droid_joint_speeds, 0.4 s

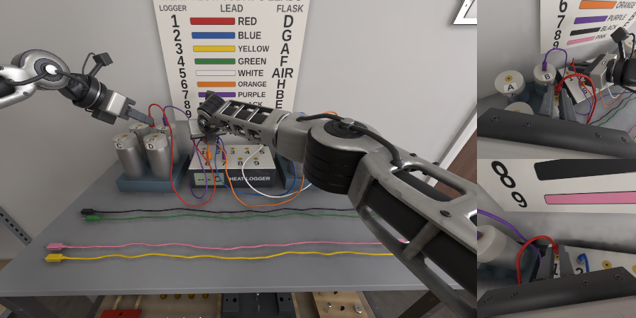R joints 94 -10 -97 35 -109 45 37, 709 87 930, 72 25 -65, 32 -95 0, 11. L joints 101 53 -86 82 -79 54 -8, 622 229 1024, 61 -46 -64, -60 -80 0, 11. Torso joints 297. Base. Head -3 31. Camera 130 -4 1193, 85 -4 -52, -4 -100 0

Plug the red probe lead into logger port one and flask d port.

[0.00, 0.08, -0.08, 0.22, -0.15, -0.07, 0.26, 1.00, -0.05, 0.08, 0.00, 0.17, -0.06, -0.14, 0.08, 1.00, 0.000, 0.000, 0.000, 0.000, 0.00, 0.00]
